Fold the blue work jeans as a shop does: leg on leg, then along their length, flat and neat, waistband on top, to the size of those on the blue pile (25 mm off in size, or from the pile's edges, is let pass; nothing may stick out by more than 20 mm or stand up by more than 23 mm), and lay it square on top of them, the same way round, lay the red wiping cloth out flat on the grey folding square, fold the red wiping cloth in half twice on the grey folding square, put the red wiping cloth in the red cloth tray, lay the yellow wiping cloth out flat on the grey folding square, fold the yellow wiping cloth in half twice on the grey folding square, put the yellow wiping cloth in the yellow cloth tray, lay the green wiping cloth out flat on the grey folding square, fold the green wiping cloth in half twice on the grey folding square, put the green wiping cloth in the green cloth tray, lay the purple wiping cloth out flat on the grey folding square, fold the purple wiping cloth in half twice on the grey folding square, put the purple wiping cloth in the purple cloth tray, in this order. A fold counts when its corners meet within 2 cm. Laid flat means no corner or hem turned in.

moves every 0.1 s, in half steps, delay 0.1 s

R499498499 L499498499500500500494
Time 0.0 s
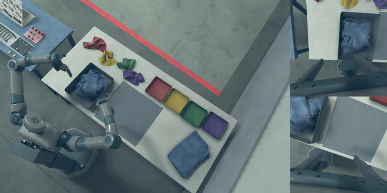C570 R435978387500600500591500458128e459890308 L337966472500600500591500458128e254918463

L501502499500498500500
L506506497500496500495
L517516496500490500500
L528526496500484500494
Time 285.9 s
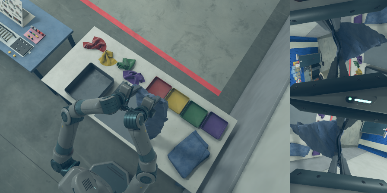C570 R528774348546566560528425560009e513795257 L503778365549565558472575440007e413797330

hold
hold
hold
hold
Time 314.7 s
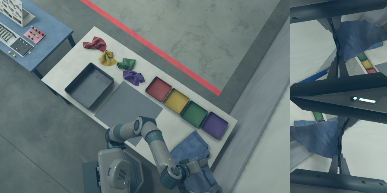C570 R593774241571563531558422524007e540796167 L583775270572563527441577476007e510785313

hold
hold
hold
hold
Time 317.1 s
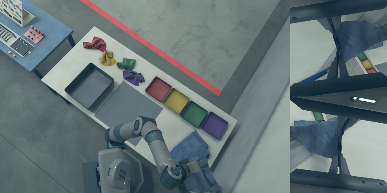C570 R593774241571563531558422524007e540796167 L583775270572563527441577476007e510785313

hold
hold
hold
hold
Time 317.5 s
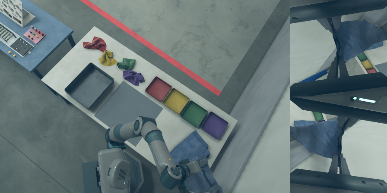C570 R593774241571563531558422524007e540796167 L583775270572563527441577476007e510785313

hold
hold
hold
hold
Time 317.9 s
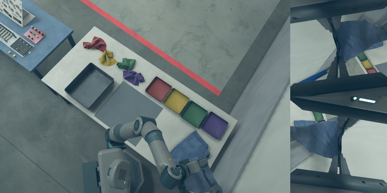C570 R593774241571563531558422524007e540796167 L583775270572563527441577476007e510785313

hold
hold
hold
hold
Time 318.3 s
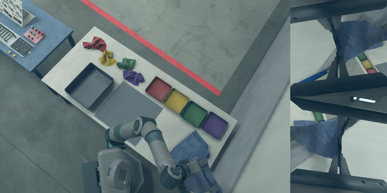C570 R593774241571563531558422524007e540796167 L583775270572563527441577476007e510785313

hold
hold
hold
R497510506 L497510506e501500514
R503528508 L502528510e500500530
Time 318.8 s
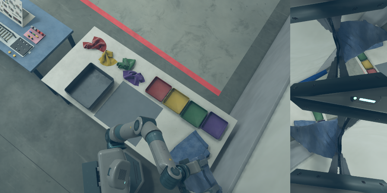C570 R593774241571563531558422524007e540796167 L583775270572563527441577476007e510785313

R512550514 L511552518
R521566519500502500500 L521570525
R528568526 L530572530500502500500e531518564
R531560531 L535564532
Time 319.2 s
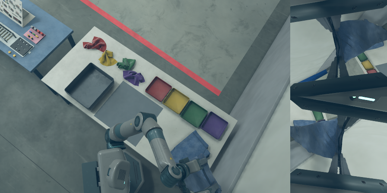C570 R596782243572563530558422523007e544800164 L585783272573563527442578477007e511786320

R534544534 L536546535
R534526537 L536528538
R539514541 L539512541
R543506545 L545506546
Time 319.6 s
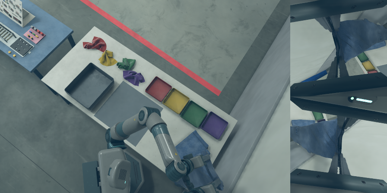C570 R602790248572563530559422523007e548803165 L592791277573563527441577477007e515789328

R550506551e523502546 L550504551
R558506555 L556508554
R559508554501502499500 L558508555
R556510554 L555510553
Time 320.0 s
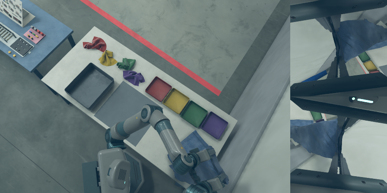C570 R611791255571563530559423523007e552804171 L600792284573564526441577477007e519792332

R552512550 L552510550e521518525
R549514547501500499500 L547512546
R547516546 L546512545
R547516546 L546516545501498499500
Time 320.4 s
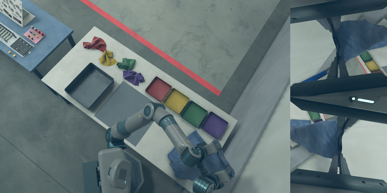C570 R620794263571563530559423523007e556805178 L610795292572564526441577477007e522794336

R547520546501498499500 L547518546
R550524546 L546522547
R550526546e522516541 L546524547500498497500
R547526546501498499500 L545524546
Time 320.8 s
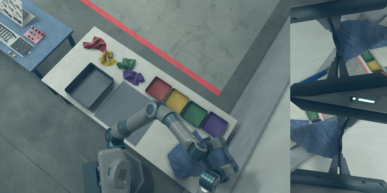C570 R629798270571563531559422523007e560807185 L618798298572564527441577477007e526798339

R549528547 L545528546501498499500
R549532550500498497500 L545530546501498499500
R553536551500496497500 L548536549501496499500e525528523
R556540551 L551540554
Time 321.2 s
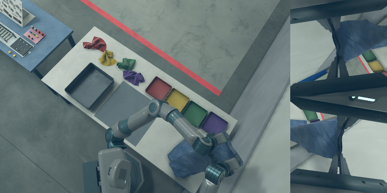C570 R637803277571563531558422524007e563809191 L626803306572563528441577476007e529802343

R555540550501496499500 L552540553501496499500
R550538546 L546538547500496500500
R539530538501498499500 L536532538
R527520527501498499500 L523522529
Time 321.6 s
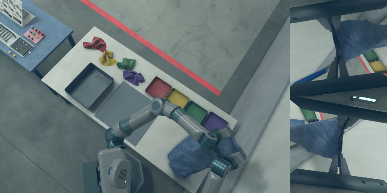C570 R646809285570563533558422525007e567813198 L634810314571564530442577474007e533806347

R513508515 L509512517500498497500
hold
hold
L496496499501500499500
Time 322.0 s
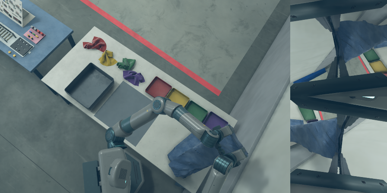C570 R650812288570563534557422526007e569815202 L637813317571563530442577474007e534808349

hold
hold
hold
R496498499
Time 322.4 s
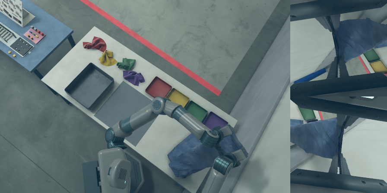C570 R650812288570563534557422526007e569816202 L637813316571563530442577474007e534808349

hold
L493496499
hold
hold
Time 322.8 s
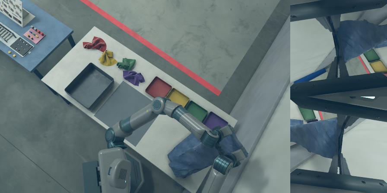C570 R650812288570563534557422526007e569816202 L637813317571563530442577474007e534808349

hold
hold
hold
hold
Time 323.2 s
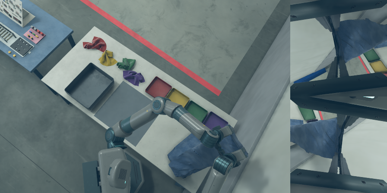C570 R650812288570563534557422526007e569816202 L637813317571563530442577474007e534808349

hold
hold
hold
hold
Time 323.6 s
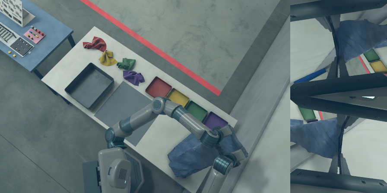C570 R650812288570563534557422526007e569816202 L637813317571563530442577474007e534808349

hold
hold
hold
hold
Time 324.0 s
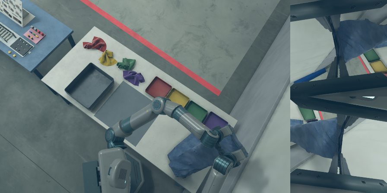C570 R650812288570563534557422526007e569816202 L637813317571563530442577474007e534808349

hold
hold
hold
hold
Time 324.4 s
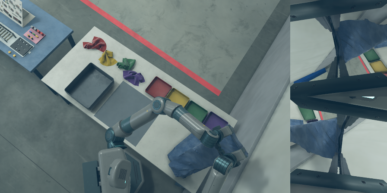C570 R650812288570563534557422526007e569816202 L637813317571563530442577474007e534808349

hold
hold
hold
hold
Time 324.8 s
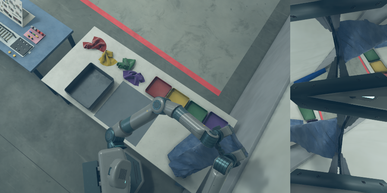C570 R650812288570563534557422526007e569816202 L637813317571563530442577474007e534808349

hold
hold
hold
hold
hold
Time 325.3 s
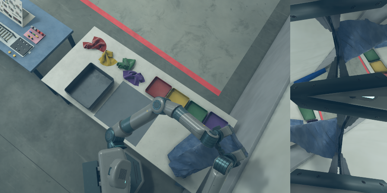C570 R650812288570563534557422526007e569816202 L637813317571563530442577474007e534808349

hold
hold
hold
hold
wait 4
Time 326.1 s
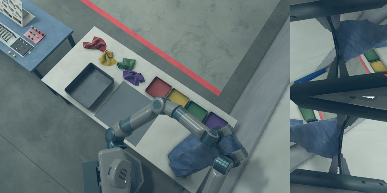C570 R650812288570563534557422526007e569816202 L637813317571563530442577474007e534808349

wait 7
R502496504 L502496504
R510496512 L510498512
R522498526501500499500 L525500523501500499500
R534500537 L537500534503498497500
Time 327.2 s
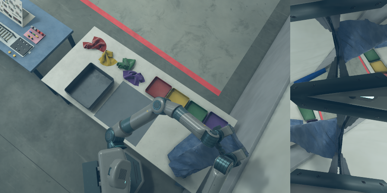C570 R651812289570563534557422526007e569816203 L638813317571563530442577474007e535809349

R546502545501498496500 L547500543
R552502550 L552498547503498494500e521516489
R553502549503498494500 L550498549
R549500544 L544498543503498494500
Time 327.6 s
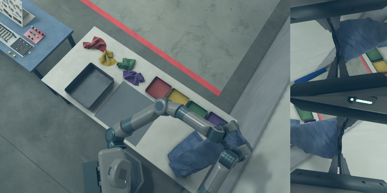C570 R659812296570562535556422526007e569817213 L646814324572562531443578474007e537811348

R537498534 L536498535
R525496523501500496500 L525496523
R513496512 L513496512
L504496504
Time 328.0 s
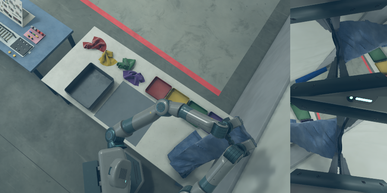C570 R665813302571561536555421526007e567819226 L653814330572561532445579474007e540813347

hold
hold
hold
hold
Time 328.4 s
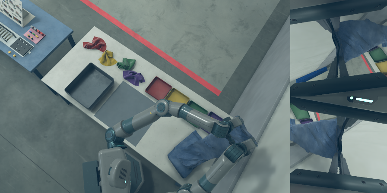C570 R666813302571560536555420526007e567819228 L653814330572561533445579474007e540813347

hold
hold
hold
hold
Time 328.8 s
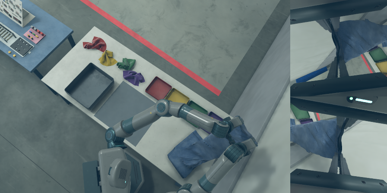C570 R666813302571560536554420526007e567819228 L653814330572561533445579474007e540813347

hold
hold
hold
hold
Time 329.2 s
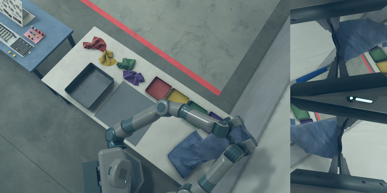C570 R666813302571560536554420526007e567819228 L653814330572561532445579474007e540813347

hold
hold
hold
hold
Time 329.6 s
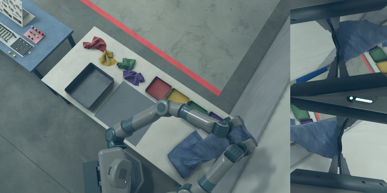C570 R666813302571560536554420526007e567819228 L653814330572561532445579474007e540813347

hold
hold
hold
hold
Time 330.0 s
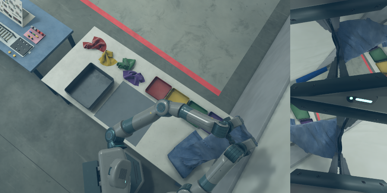C570 R666813302571560536554420526007e567819228 L653814330572561532445579474007e540813347

hold
hold
hold
hold
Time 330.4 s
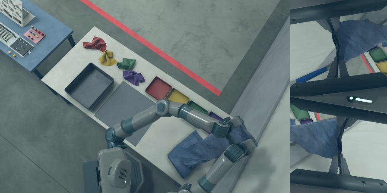C570 R666813302571560536554420526007e567819228 L653814330572561532445579474007e540813347

hold
hold
hold
hold
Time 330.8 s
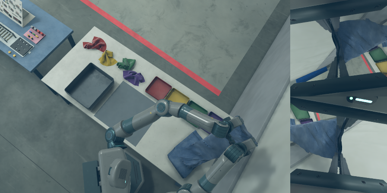C570 R666813302571560536554420526007e567819228 L653814330572561532445579474007e540813347

hold
hold
hold
hold
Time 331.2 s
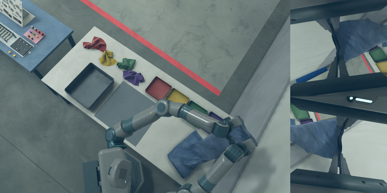C570 R666813302571560536554420526007e567819228 L653814330572561532445579474007e540813347

hold
hold
hold
hold
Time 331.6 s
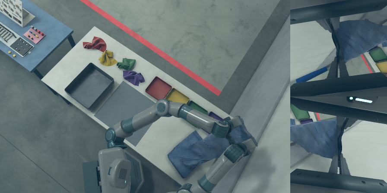C570 R666813302571560536554420526007e567819228 L653814330572561532445579474007e540813347

hold
hold
hold
hold
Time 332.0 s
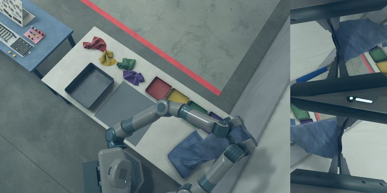C570 R666813302571560536554420526007e567819228 L653814330572561532445579474007e540813347

hold
hold
hold
hold
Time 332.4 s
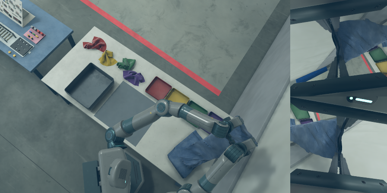C570 R666813302571560536554420526007e567819228 L653814330572561532445579474007e540813347

hold
R490486491 L490484493
R481474485 L484472488
R472452477501502499500 L475450477
R460434469 L466432469500502500500
R450416460500504500500 L456414462500504500500
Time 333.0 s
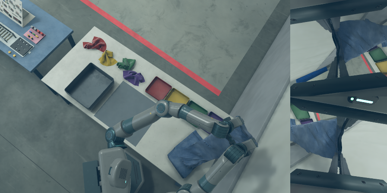C570 R665809301571560535555420526007e566818228 L652810329572561532445579474007e539812345

R443408453 L449404458
R437406450500504503500 L443402456500504500500
R434412448 L440408453500504500500
R435426446500504500500 L440420453
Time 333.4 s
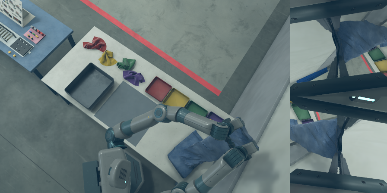C570 R657795294571561534556421525007e559811231 L645796323573562530444579475007e537806337

R435436446500504500500 L441432452500504500500
R438446443500506500500 L442442447e473470446
R436448439e483468447 L441448443
R432452441 L434450442500502500500
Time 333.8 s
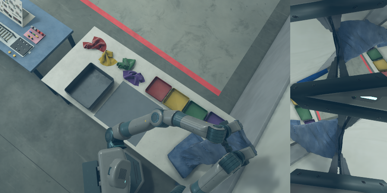C570 R648785287572562533557421524007e554805226 L636786315573562529443578476007e532801328

R427450441500504500500 L428454442500502500500
R425454440 L425458443500504500500
R425456440500504503500 L422462443
R425464440 L425468443
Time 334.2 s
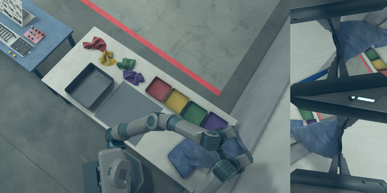C570 R637778278572562531557421523007e551800215 L626779306573562528442578476007e527796323

R425470440e487480428 L427474441500502503500
R426480438 L427480441
R425486437 L425484437
R422492434 L423492436e471480496
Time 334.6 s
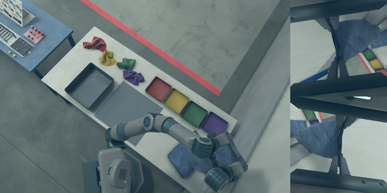C570 R627774269572562530558422523007e549797203 L615775298573563527441578477007e522793320

R421494436 L419494437
R416496434 L416498437
R413498435 L415500436
R413500432e481502420 L415500436
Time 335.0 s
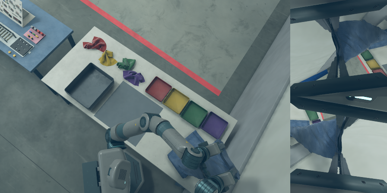C570 R615773259572562530558422523007e548796189 L604775287573563527441578477007e517789320

R416502432 L418500433
R419504431 L419500434
R421502436 L421500438
R427504441 L428502445e472486480
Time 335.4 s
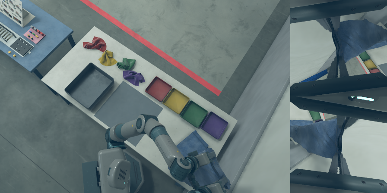C570 R602774248572562531558422523007e545797176 L591775277573563527441578477007e512787317

R434504451 L433504452
R442506460 L443506462
R447510466 L449510467
R452518470 L455516472
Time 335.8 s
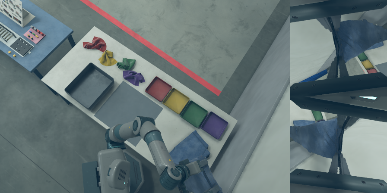C570 R593775240572562531558422523007e542798166 L582776269573563527441578477007e508785314

R455526472499502501500e490512458 L458524472
R456532474 L458532472499502501500
R458536475 L459536474e488496508
R461538478500500503500 L462538476e481492509
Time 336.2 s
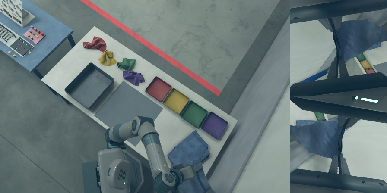C570 R587780235572563530559422523007e540799160 L576780264573563527441577477007e507784314

R467536483 L468536482499500501500
R474528487 L474530487
R481520491499500501500 L481522494
L489512498
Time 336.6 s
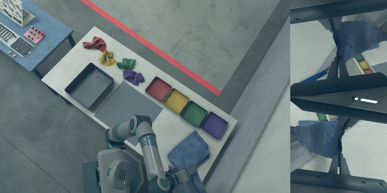C570 R582786232571563530559423523007e540802154 L572786260572564526441577477007e504783315

R492504500 L493506502
hold
hold
hold
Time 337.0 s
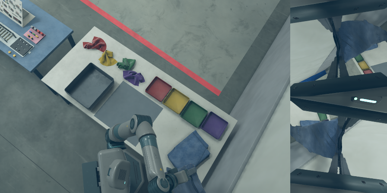C570 R582787231571564530560423523007e540803153 L571788260572564526440577476007e504783316

hold
hold
hold
hold
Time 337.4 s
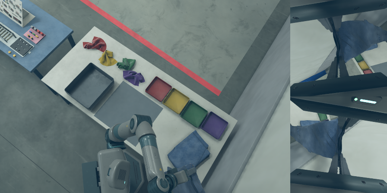C570 R581787231571564530560423523007e540803153 L571788260572564526440577476007e504783316

hold
hold
hold
hold
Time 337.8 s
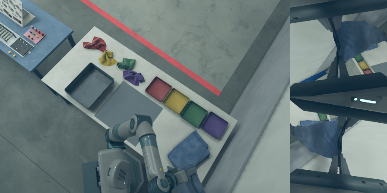C570 R582787231571564530560423523007e540803153 L571788260572564526440576476007e504783316

hold
hold
hold
hold
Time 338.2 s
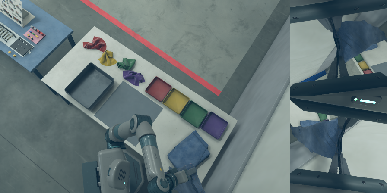C570 R581787231571564530560423523007e540803153 L571788260572564526440576476007e504783316

hold
hold
hold
hold
